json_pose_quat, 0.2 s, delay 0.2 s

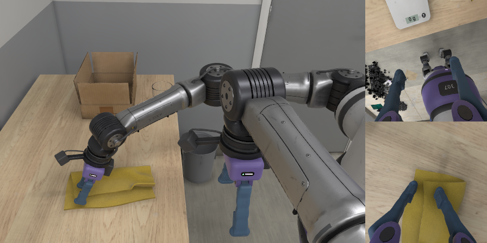R 734 -173 910, 41 3 -91, 8 -100 0, 40. L 405 71 1129, 0 0 -100, 0 -100 0, 100. Camera 528 441 1543, -7 -83 -56, -100 6 3
{"right": {"position": [0.734, -0.173, 0.910], "rotation": [0.005, -0.977, -0.038, -0.208], "gripper": 0.040}, "left": {"position": [0.405, 0.071, 1.129], "rotation": [0.000, -1.000, 0.000, 0.000], "gripper": 0.100}}

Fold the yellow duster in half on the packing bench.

{"right": {"position": [0.734, -0.183, 0.904], "rotation": [0.007, -0.978, -0.037, -0.206], "gripper": 0.010}}
